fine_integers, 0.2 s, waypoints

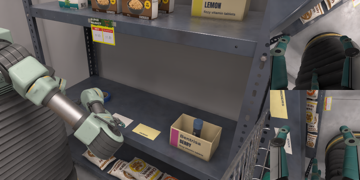R 346 -294 483, 26 -6 -96, -88 41 -26, 142, tips 0 -82 147, 71 41 147, -71 41 147. L 313 -16 442, 0 0 -100, 0 -100 0, 142, tips 0 82 147, 71 -41 147, -71 -41 147. Camera -273 -903 1207, 71 51 -49, 58 -82 -2
34562,-29417,48327,-15881,24750,-2828,14210,0,-8183,14668,7075,4076,14673,-7074,4073,14674,31268,-1572,44188,-31393,-10,34,14210,0,8202,14656,7111,-4104,14652,-7109,-4104,14653

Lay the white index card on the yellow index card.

37439,-26983,46774,-18018,22812,-3232,14210,0,-8180,14669,7073,4070,14675,-7073,4070,14675,31274,-1571,44172,-31401,-9,20,14210,0,8202,14656,7111,-4104,14652,-7109,-4104,14653
